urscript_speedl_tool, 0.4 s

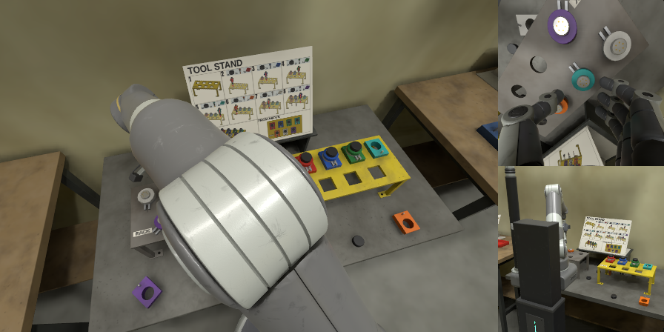R -222 614 354, 1 100 1, -82 0 57, 61, tips 0 -44 176, 30 40 178, 0 41 178, -30 40 178. Base. Camera 839, 0 84 54, 100 0 0

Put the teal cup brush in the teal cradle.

speedl(in_tool([0.016, 0.012, 0.013, 0.00, 0.00, 0.00]), a=5)
rq_move(152)
set_thumb([0.000, 0.000, 0.000])
set_index([0.000, 0.000, 0.000])
set_middle([0.000, 0.000, 0.000])
set_ring([0.000, 0.000, 0.000])
set_base([0.000, 0.000, 0.000])
